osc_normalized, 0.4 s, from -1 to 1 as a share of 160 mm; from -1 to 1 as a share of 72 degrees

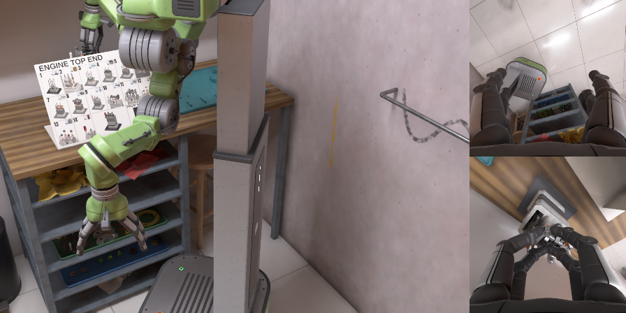R 600 -454 1025, 17 0 -98, 1 100 0, 8, tips 18 -13 146, 18 11 146, -18 4 146, -18 -6 146. L 96 468 924, 0 0 -100, 93 37 0, 126, tips 18 74 147, 18 -74 147, -18 -74 147, -18 74 147. Base. Camera -390 1312 1782, 18 -82 -54, -97 -23 2

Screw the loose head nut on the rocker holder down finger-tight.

[-0.007, -0.035, 0.002, 0.002, 0.001, -0.277, 1.00, 0.000, 0.047, -0.037, 0.000, -0.067, -0.055, 0.000, -0.061, -0.064, 0.000, 0.058, -0.064, -0.003, -0.001, 0.001, 0.000, 0.000, 0.000, -1.00, 0.000, 0.000, 0.000, 0.000, 0.000, 0.000, 0.000, 0.000, 0.000, 0.000, 0.000, 0.000, 0.000, 0.000, 0.000]
